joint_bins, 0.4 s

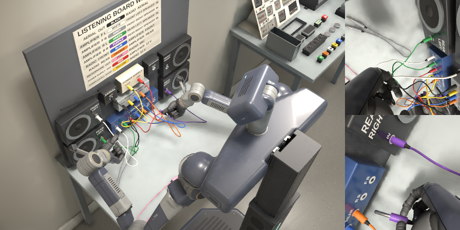R joints 42 32 -66 92 33 -72 124, 553 -89 104, 38 80 -47, 25 -58 -78, 2, tips 18 34 106, 20 56 108, 7 45 62, -10 43 55, -22 42 50. L joints 71 52 -57 95 95 -94 121, 479 226 287, 29 -95 -5, -4 -7 100, 12, tips 18 -28 106, 18 -67 108, 7 -44 74, -10 -40 66, -21 -39 59. Torso joints 570. Base. Camera -272 718 1571, 42 -45 -79, -71 -70 2

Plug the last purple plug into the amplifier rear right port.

111 128 140 126 128 113 184 0 127 129 128 128 128 128 128 128 128 128 128 128 128 128 128 128 128 128 128 128 128 128 32 128 128 128 128 128 128 128 128 128 128 128 128 128 128 128 129 128 128 128
